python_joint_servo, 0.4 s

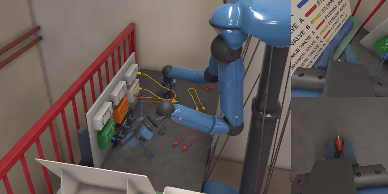R joints 25 7 75 -29 -64 64, 455 -495 30, 10 -53 -84, -98 -18 -1, 21. L joints 27 -16 136 -1 -72 1, 427 400 273, 65 35 -67, 47 -88 0, 28. Torso joints 773. Base. Camera 31 1381 1157, 25 -81 -53, -96 -28 -3
right.servo_j([0.432, 0.120, 1.301, -0.504, -1.120, 1.110])
right.gripper.move(0.021)
left.servo_j([0.473, -0.281, 2.372, -0.019, -1.259, 0.018])
left.gripper.move(0.028)
torso.move(0.773)
base.move(0.000, 0.000, 0.000)

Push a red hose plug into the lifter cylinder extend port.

right.servo_j([0.435, 0.139, 1.237, -0.508, -1.091, 1.126])
right.gripper.move(0.000)
left.servo_j([0.457, -0.275, 2.370, -0.033, -1.265, 0.030])
torso.move(0.771)
